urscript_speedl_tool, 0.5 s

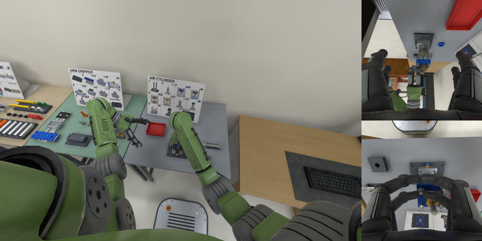R -2 695 316, 0 100 0, -99 0 14, 0, tips 18 -7 130, 18 5 130, -18 10 131, -18 -14 131. L -216 646 379, 64 76 -10, 15 0 99, 126, tips 18 74 147, 18 -74 147, -18 -74 147, -18 74 147. Base. Camera 847, 0 81 59, 100 0 0

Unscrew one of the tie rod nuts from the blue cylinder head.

speedl(in_tool([-0.004, -0.019, 0.000, 0.00, -0.01, -1.07]), a=5) # right
rq_move(255) # right
set_thumb([0.000, 0.005, -0.002]) # right
set_index([0.000, -0.007, -0.005]) # right
set_middle([0.000, -0.009, -0.006]) # right
set_ring([0.000, 0.008, -0.004]) # right
speedl(in_tool([0.000, 0.000, 0.000, 0.00, 0.00, 0.00]), a=5) # left
rq_move(0) # left
set_thumb([0.000, 0.000, 0.000]) # left
set_index([0.000, 0.000, 0.000]) # left
set_middle([0.000, 0.000, 0.000]) # left
set_ring([0.000, 0.000, 0.000]) # left
set_base([0.000, 0.000, 0.000])
